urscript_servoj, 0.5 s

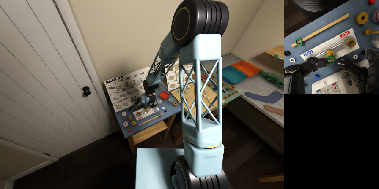R joints -7 36 12 125 -10 18 -62, 556 174 83, 0 7 -100, 4 100 7, 17, tips 0 -23 158, 30 102 173, 0 17 161, -30 101 174. Torso joints 579. Base. Camera 17 204 905, 64 1 -77, 1 -100 0
servoj([-0.1288, 0.6305, 0.2025, 2.1843, -0.1676, 0.3161, -1.0838])
rq_move(226)
set_thumb([0.000, -0.023, 0.158])
set_index([0.030, 0.102, 0.173])
set_middle([0.000, 0.017, 0.161])
set_ring([-0.030, 0.101, 0.174])
set_torso([0.579])
set_base([0.000, 0.000, 0.0000])

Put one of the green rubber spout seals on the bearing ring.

servoj([-0.2027, 0.6411, 0.1359, 2.1827, -0.1434, 0.3047, -1.0015])
rq_move(251)
set_thumb([0.000, -0.012, 0.153])
set_index([0.030, 0.096, 0.176])
set_middle([0.000, -0.001, 0.150])
set_ring([-0.030, 0.095, 0.176])
